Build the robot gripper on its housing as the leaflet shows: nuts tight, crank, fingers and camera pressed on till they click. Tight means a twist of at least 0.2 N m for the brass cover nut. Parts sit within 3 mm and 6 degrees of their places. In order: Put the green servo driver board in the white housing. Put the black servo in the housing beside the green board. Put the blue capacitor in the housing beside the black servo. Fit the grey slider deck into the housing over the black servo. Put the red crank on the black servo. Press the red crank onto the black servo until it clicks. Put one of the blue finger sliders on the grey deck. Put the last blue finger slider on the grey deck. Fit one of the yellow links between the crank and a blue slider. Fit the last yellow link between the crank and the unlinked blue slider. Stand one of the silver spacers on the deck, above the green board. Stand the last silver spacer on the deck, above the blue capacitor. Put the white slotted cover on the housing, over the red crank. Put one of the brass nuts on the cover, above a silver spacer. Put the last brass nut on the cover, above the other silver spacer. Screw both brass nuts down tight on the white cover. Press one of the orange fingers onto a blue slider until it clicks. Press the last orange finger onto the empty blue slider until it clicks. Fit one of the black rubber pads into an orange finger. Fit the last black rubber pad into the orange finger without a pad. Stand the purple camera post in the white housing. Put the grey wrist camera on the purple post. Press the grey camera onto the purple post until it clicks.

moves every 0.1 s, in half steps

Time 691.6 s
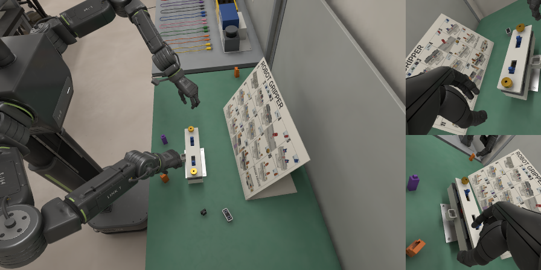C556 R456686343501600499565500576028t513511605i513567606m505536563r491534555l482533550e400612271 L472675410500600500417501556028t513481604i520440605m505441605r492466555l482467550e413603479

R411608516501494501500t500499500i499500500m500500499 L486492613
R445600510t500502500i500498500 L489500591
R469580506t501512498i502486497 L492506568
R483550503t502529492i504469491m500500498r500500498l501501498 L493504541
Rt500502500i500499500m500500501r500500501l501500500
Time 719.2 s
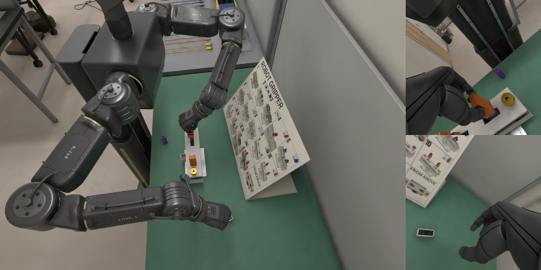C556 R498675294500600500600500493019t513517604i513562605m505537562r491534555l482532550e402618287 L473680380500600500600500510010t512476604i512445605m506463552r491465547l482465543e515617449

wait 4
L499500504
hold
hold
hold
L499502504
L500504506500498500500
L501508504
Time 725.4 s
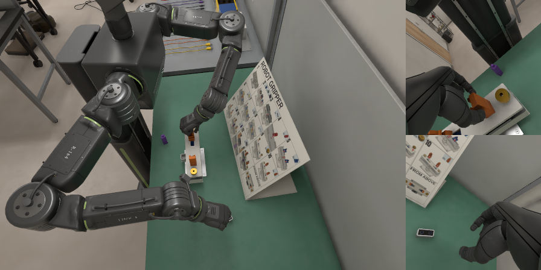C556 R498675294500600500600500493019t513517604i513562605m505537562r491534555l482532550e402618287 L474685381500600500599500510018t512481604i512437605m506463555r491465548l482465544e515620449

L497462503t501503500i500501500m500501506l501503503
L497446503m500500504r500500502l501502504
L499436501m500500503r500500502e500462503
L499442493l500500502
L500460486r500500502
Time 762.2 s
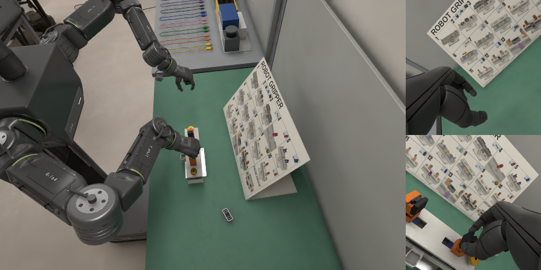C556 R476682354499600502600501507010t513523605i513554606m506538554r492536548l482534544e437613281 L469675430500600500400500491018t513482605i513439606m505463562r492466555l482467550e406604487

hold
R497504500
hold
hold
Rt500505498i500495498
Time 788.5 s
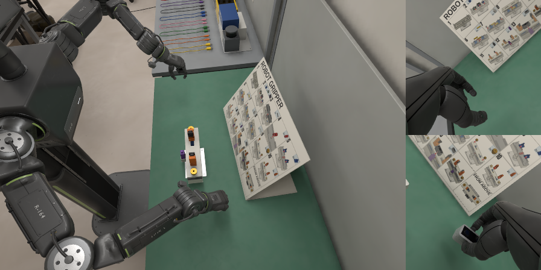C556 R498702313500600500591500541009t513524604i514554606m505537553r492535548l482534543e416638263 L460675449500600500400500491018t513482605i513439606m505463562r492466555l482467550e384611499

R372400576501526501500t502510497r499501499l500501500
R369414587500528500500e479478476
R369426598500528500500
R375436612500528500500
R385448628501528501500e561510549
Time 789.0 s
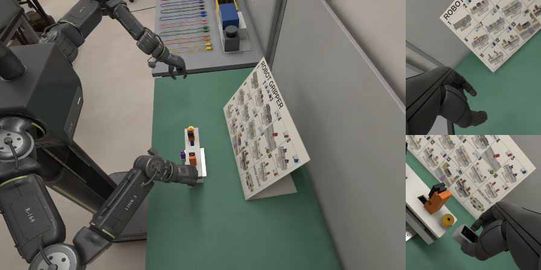C556 R472684332501600500597499523009t514524604i514554606m505537553r491536547l482535543e412635259 L460675449500600500400500491018t513482605i513439606m505463562r492466555l482467550e384611499

R407464642501524501500e601482580
R430478650501522501500e638424617
R461498644499518501500e643398639
R488516632497514500500e627398651
R505530598e588424627
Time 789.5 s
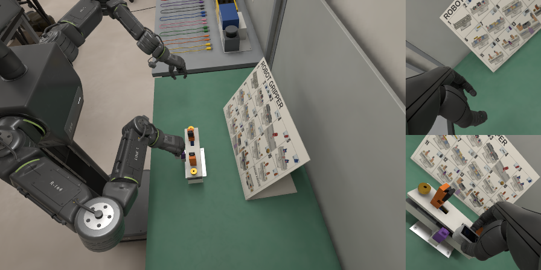C556 R463683359500600501599500510009t514524604i514554606m505537553r491536547l482535543e434625278 L460675449500600500400500491018t513482605i513439606m505463562r492466555l482467550e384611499

R510536566e556452597
R507532535e530472561
R503524514e516482535
R500516503e509484520
Re504490510
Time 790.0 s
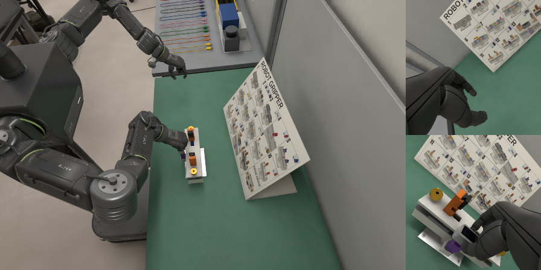C556 R464688365500600500600500509009t514524604i514554606m505537553r491536547l482535543e442618291 L460675449500600500400500491018t513482605i513439606m505463562r492466555l482467550e384611499

hold
hold
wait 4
R499498496
hold
hold
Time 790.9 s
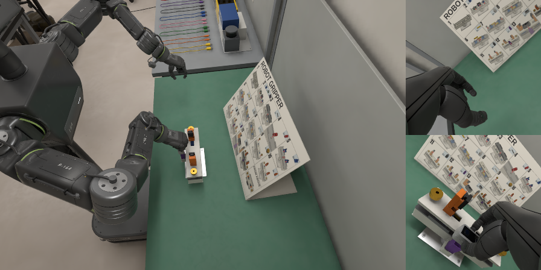C556 R464689365500600500600500509009t514524604i514554606m505537553r491536547l482535543e442618292 L460675449500600500400500491018t513482605i513439606m505463562r492466555l482467550e384611499

hold
hold
R497504497499500499500
R499508496497500497500e504494510
R499512496e504492513
R499512496499500496500e506488517
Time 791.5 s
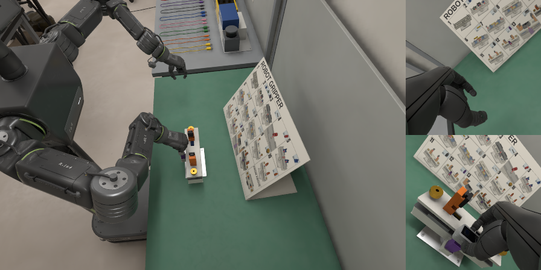C556 R464690365501600499600499509009t514524604i514554606m505537553r491536547l482535543e442617292 L460675449500600500400500491018t513482605i513439606m505463562r492466555l482467550e384611499

R499510496
R497510497
R499508499
R499508499
R499510499
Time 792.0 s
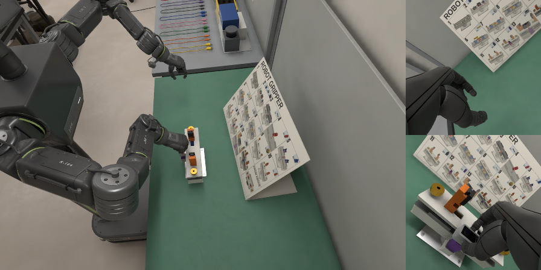C556 R464692365502600499600498509009t514524604i514554606m505537553r491536547l482535543e443617294 L460675449500600500400500491018t513482605i513439606m505463562r492466555l482467550e384611499

R499510499
R497510497
R497508497
hold
R499502499
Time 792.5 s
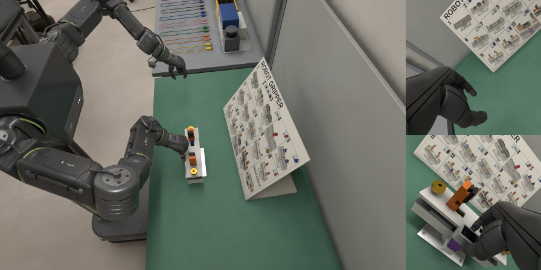C556 R464694365502600499600498509009t514524604i514554606m505537553r491536547l482535543e443618294 L460675449500600500400500491018t513482605i513439606m505463562r492466555l482467550e384611499

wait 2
Rt500508498i501491497
Rt500503499i500497499
Rt500499500i500501500
Rt500499500i500501500
Rt500498500i500502500
Rt500498500i500502500
R497492497t500496500i500504500
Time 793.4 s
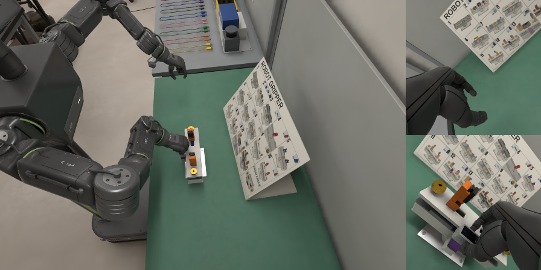C556 R464694365502600499600498509013t513522604i513556606m505537553r491536547l482535543e443618294 L460675449500600500400500491018t513482605i513439606m505463562r492466555l482467550e384611499

R499484499t500498500i500504500m500499503r500500502l500498502
R501474499t500498500m500500505r500499503l500499502e503476500
R507470499m500500505r500499506l501498505e501464507
R520474500t499499500i499500500m500500505r500499505l500500503e503456511
R531486500m500500504r500500503l500500502e503468511
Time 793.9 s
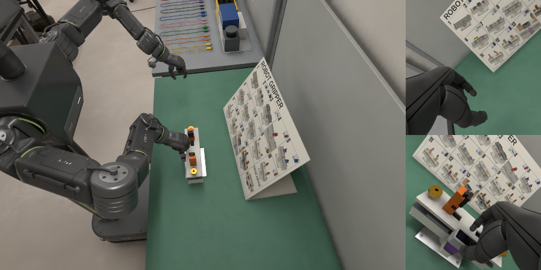C556 R465690365502600499600498509017t513519604i513560606m505537558r491534552l482533547e443614294 L460675449500600500400500491018t513482605i513439606m505463562r492466555l482467550e384611499

R528496500m500500503r500500502l500500501e503482511
R520506500l500500501
R508512497m500500501l500500501
R501516499r500500501l501500501
R497518497
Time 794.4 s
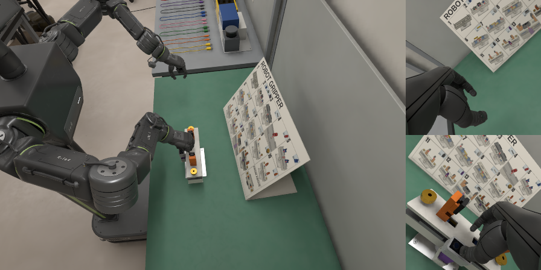C556 R469690365502600499600498509018t512518604i512560606m505537562r491534554l481534548e443612296 L460675449500600500400500491018t513482605i513439606m505463562r492466555l482467550e384611499

R497522497
R500522497l500500501
R501522496
Rl500499501
Rt501499502
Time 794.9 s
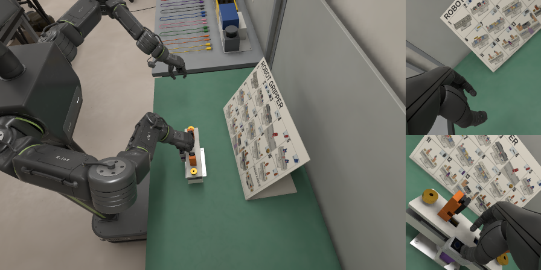C556 R469690365502600499600498509017t512519603i512560606m505537562r491534555l482533550e443612296 L459675449500600500400500491018t513482605i513439606m505463562r492466555l482467550e385610499

R500514494
R500508494
R500500494
R499492496
hold
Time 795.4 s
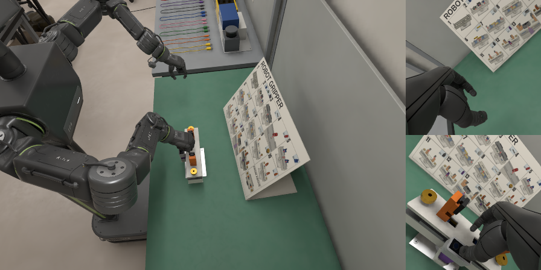C556 R469690365501600499600499509018t513518605i512560606m505537562r491534555l482532550e443612295 L460675449500600500400500491018t513482605i513439606m505463562r492466555l482467550e385611499

R497492497
hold
Rt500501499
hold
hold
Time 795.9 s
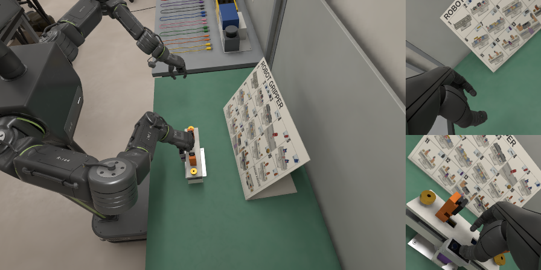C556 R469689365502600499600498509017t513519605i512560606m505537562r491534555l482532550e443612295 L460675449500600500400500491018t513482605i513439606m505463562r492466555l482467550e384611499

R497490497
R497474497
R497434497e493454496
R497400497
R499404490
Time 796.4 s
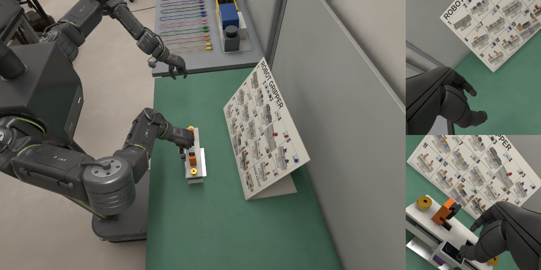C556 R469682365503600499600498509017t513519604i512560606m505537562r491534555l482532550e442607294 L460675449500600500400500491018t513482605i513439606m505463562r492466555l482467550e384611499

R497432483
R499464482
hold
hold
hold
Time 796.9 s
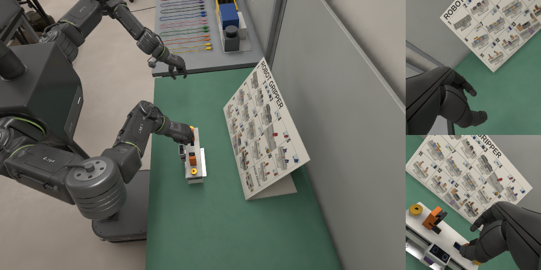C556 R469673363502600499600498509017t513519604i512560606m505537562r491534555l482532550e440601290 L460675449500600500400500491018t513482605i513439606m505463562r492466555l482467550e384611499

hold
R496478490t499497500i500502500
R493454479t499492500i500508500e482458482
R486424455501500501500t500487500i500513500e459428456
R480404432t500487500i500512500
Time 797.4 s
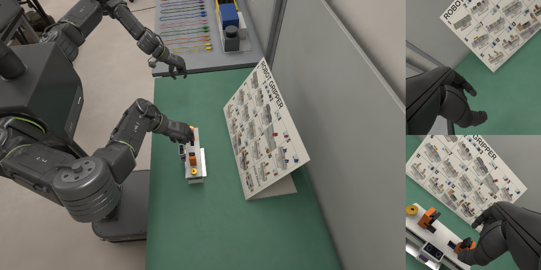C556 R469667359502600499600498509032t513509605i512571606m505537562r491534555l482532550e438597288 L460675449500600500400500491018t513482605i513439606m505463562r492466555l482467550e384611499

R474402415501500504500
R473414405501500504500
R474440412
R478466428
R484484453
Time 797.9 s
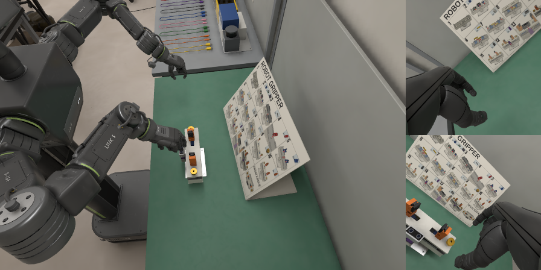C556 R464654345501600500600499509040t512503604i512575606m505537562r491534555l482532550e424590271 L460675449500600500400500491018t513482605i513439606m505463562r492466555l482467550e384611499

hold
R496498490
hold
hold
hold
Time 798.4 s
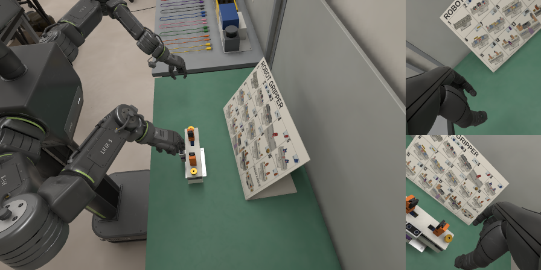C556 R464653342500600500600500509040t512503604i512575606m505537562r491534555l482532550e421591268 L460675449500600500400500491018t513482605i513439606m505463562r492466555l482467550e384611499

hold
hold
hold
hold
hold
